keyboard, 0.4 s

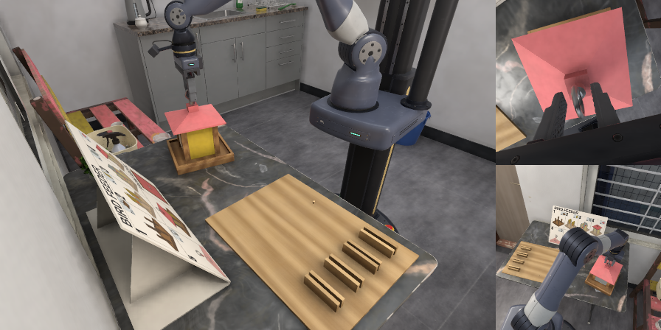R -187 330 866, -1 100 0, -42 0 91, 33. Base. Camera 545, -2 57 82, 100 4 0

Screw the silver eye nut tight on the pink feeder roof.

> w1 x33
